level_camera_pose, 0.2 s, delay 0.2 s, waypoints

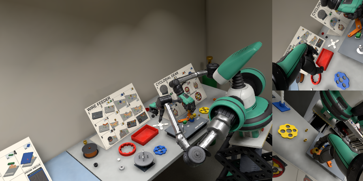R 243 1092 1646, 0 100 -1, 77 0 -64, 22, tips 15 27 124, 24 64 126, 6 65 125, -10 40 66, -21 39 60. L 18 964 1412, -16 98 6, 25 10 -96, 33, tips 15 -14 124, 15 -79 126, 7 -44 74, -10 -41 66, -21 -39 59. Base. Camera 1169, -6 48 88, 99 12 0
R561773662500600499577500436022t500500500i500500500m500500500r500500500l500500500 L504741603484598506525510404033t500500500i500500500m500500500r500500500l500500500 B500500500

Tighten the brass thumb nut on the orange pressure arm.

R561773662500600501568500427001t503533486i497484494m499485493r500500495l501501495 L505741603484598506525510404033t500500501m500499499l500500499
